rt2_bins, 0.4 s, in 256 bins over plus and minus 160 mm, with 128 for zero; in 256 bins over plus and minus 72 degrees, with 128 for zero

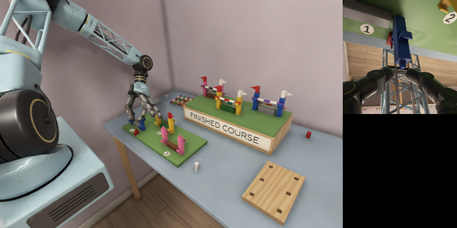R 468 270 119, -55 -28 -79, 34 -94 10, 18, tips 0 -22 176, 30 125 157, 0 20 178, -30 125 157. Base. Camera 114 -432 544, 56 66 -50, 71 -69 -12

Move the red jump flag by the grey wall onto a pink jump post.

0 123 134 110 127 131 106 224 128 128 128 128 128 128 128 128 128 128 128 128 128 128 128
